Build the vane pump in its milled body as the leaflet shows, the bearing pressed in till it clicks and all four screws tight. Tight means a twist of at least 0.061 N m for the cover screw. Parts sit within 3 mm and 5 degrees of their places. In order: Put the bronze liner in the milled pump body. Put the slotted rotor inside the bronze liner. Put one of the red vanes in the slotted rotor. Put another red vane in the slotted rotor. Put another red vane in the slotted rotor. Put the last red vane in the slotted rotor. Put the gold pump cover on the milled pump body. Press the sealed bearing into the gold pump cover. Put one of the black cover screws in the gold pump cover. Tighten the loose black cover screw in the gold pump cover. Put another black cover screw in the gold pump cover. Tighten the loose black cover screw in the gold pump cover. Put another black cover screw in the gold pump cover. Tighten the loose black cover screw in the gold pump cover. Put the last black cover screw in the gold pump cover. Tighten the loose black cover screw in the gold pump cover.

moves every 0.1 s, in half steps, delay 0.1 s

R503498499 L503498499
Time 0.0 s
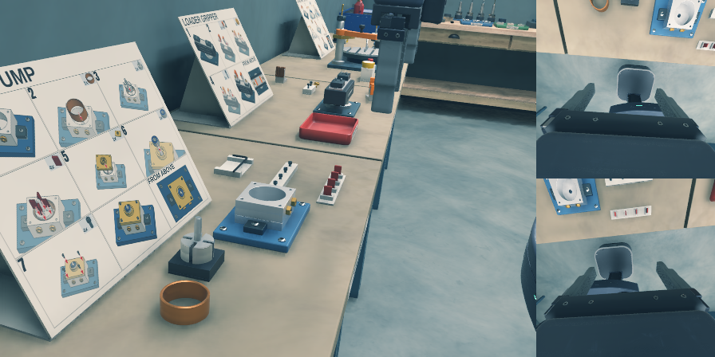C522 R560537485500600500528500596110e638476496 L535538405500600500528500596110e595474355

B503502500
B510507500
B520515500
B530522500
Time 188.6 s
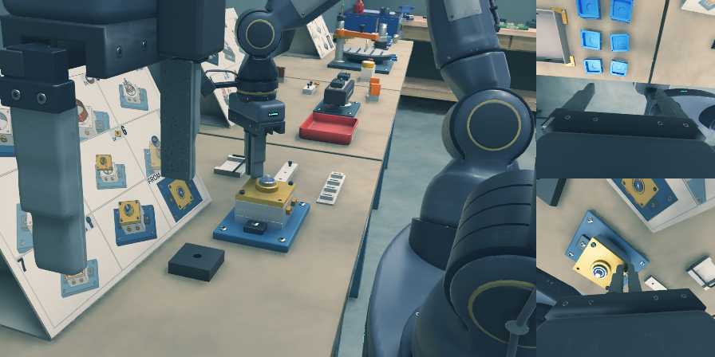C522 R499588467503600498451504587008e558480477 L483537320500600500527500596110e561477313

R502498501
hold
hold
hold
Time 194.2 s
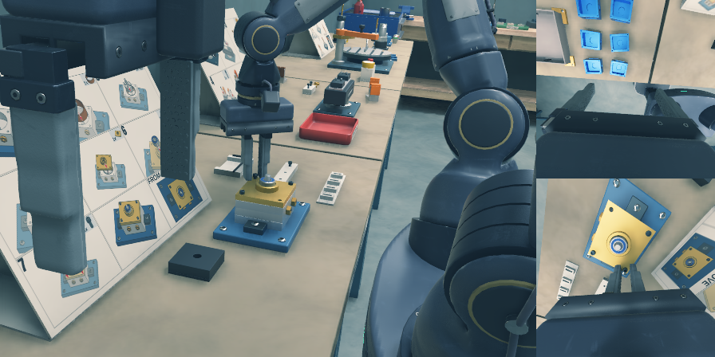C522 R500589468503600503409504459015e558483482 L483537320500600500527500596110e561477313

R503498499500392500500
R503498499500392500485
R502500501500390500500
R502500501499408502500
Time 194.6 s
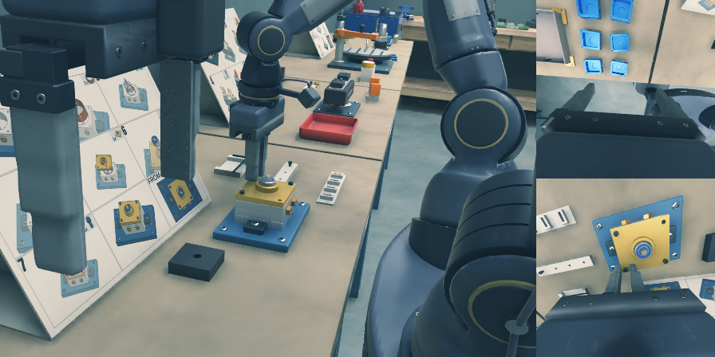C522 R499589468500600504469504405015e560484485 L483537320500600500527500596110e561477313

R502500501499484502500
R502498501500566500500
R502498501500604500500
R502498501500610500500
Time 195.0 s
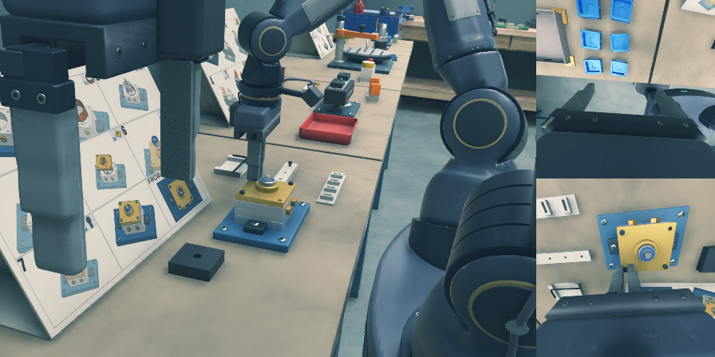C522 R499589468500600504464503407007e560484486 L483537320500600500527500596110e561477313

R503498502502610501500
R503498502502610501500
R503498499500606500500
R503498499500608500500
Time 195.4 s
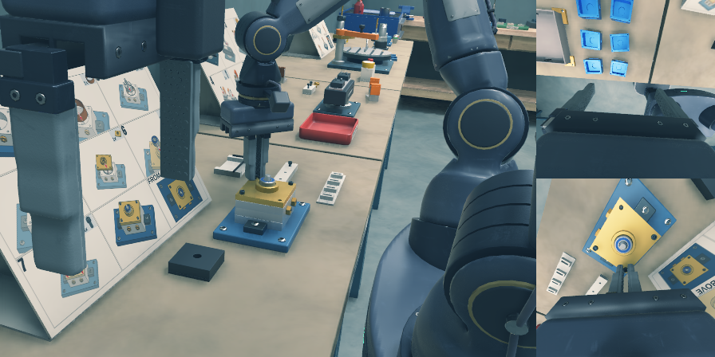C522 R500589468503600502404503473007e558483482 L483537320500600500527500596110e561477313

R503498499500610500500
R503498499500610500500
R501498498500610500500
R501498498500608500500
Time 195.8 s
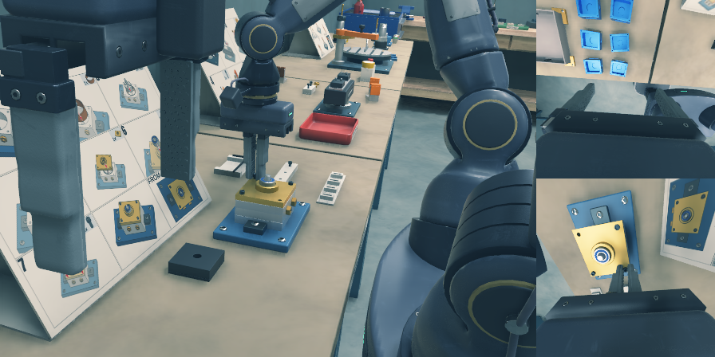C522 R500589468504600500411503545007e558482480 L483537320500600500527500596110e561477313

R499498497500608500500
R499498497500608500500
R499498497500610500500
R498496496499610502500
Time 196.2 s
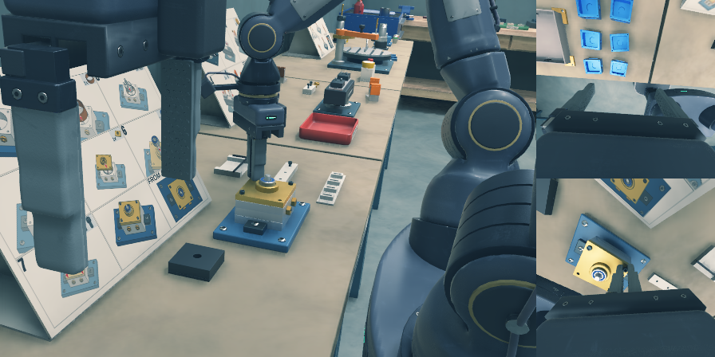C522 R500589468503600497472503596007e558480476 L483537320500600500527500596110e561477313

R498496496499608502500
R498496496499606502500
R497498498499608502500
R497498498499610502500
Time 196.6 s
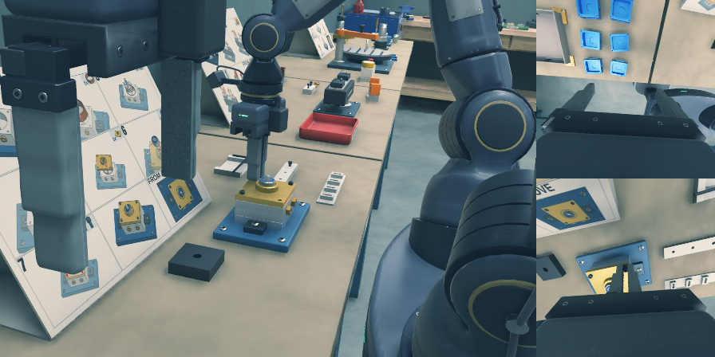C522 R499589468500600496561503579007e558478472 L483537320500600500527500596110e561477313

R497498498502606501500
R497498501502608501500
R497498501499608502500
R497498501499606502500
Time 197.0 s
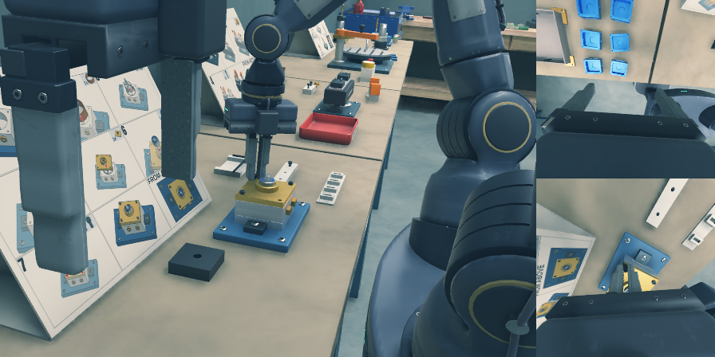C522 R499589468498600498598503520007e558477468 L483537320500600500527500596110e561477313

R497498501501608503500
R496498502501610503500
R498498503502606501500e493496477
R498498503502608501500
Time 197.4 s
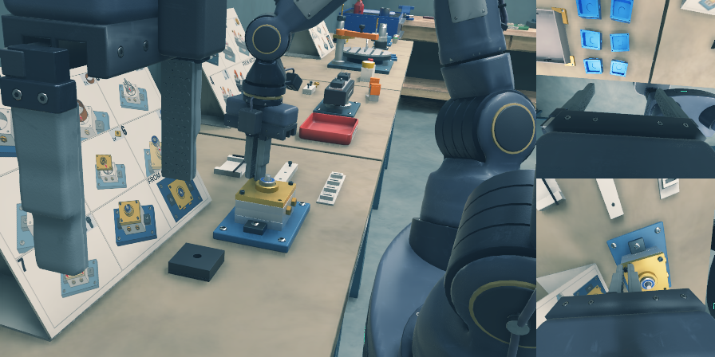C522 R499589468497600500581503441007e557476463 L483537320500600500527500596110e561477313

R498498503501608503500
R499498502501602503514
R499498502502564501507e492498467
R499498502502524501500
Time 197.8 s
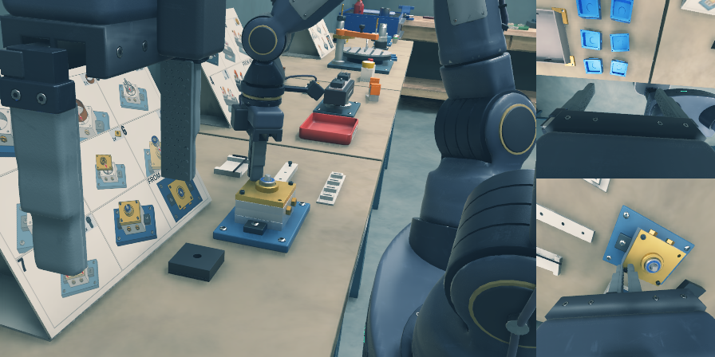C522 R499589468498600503519503402008e555475456 L483537320500600500527500596110e561477313

hold
hold
hold
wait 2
R502498501500454500500
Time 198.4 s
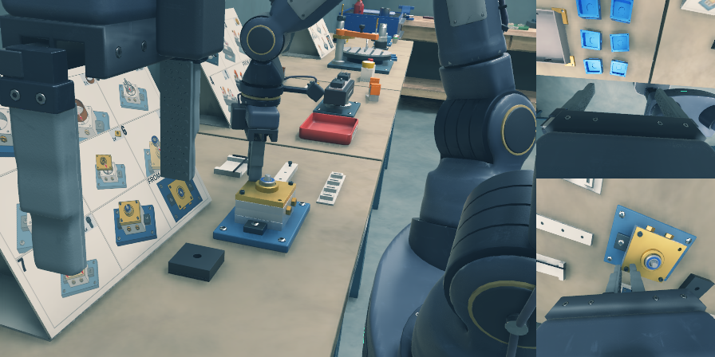C522 R499589468498600503515504401014e555475454 L483537320500600500527500596110e561477313

R502498501500408500500
R502498501500392500500
R501498498500390500500
R502498497500390500500
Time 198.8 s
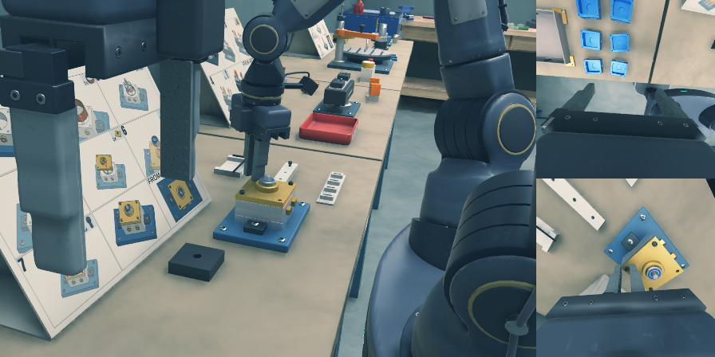C522 R499588468497600502564504423014e557475459 L483537320500600500527500596110e561477313

R503500499500392500500
R503500499500392500500
R503500499498394499500
R503498499498390499500
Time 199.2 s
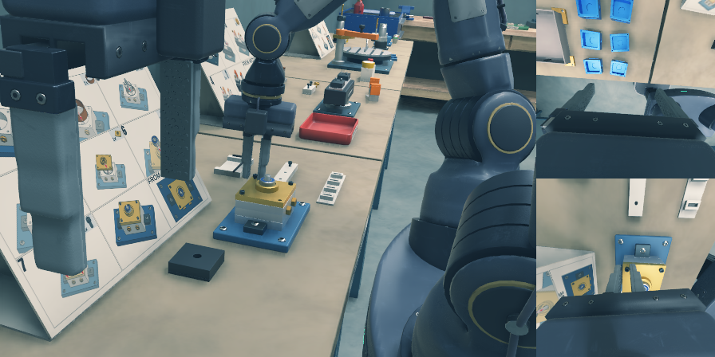C522 R499589468496600499600504495014e558476466 L483537320500600500527500596110e561477313

R503498499499392502500
R504498500499390502500
R504500500500390500500
R503500499500392500500
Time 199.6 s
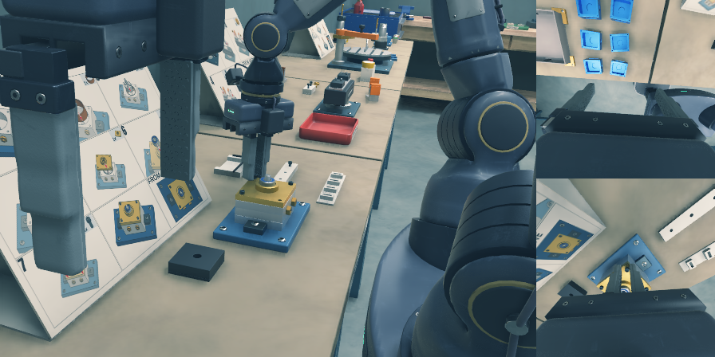C522 R499588467498600496571504570014e559478471 L483537320500600500527500596110e561477313

R503500499500390500500
R504498500500392500500
R506498501500394500500
R504498500500392500500
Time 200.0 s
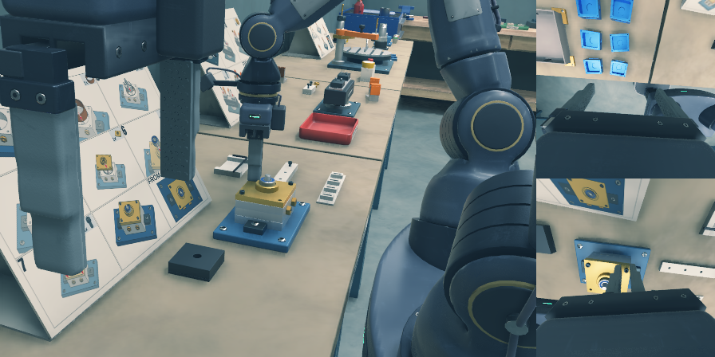C522 R499588467502600496487504599014e558480476 L483537320500600500527500596110e561477313

R502498501500390500500
R502500501500392500500
R502500501500392500500
R502500501500392500500
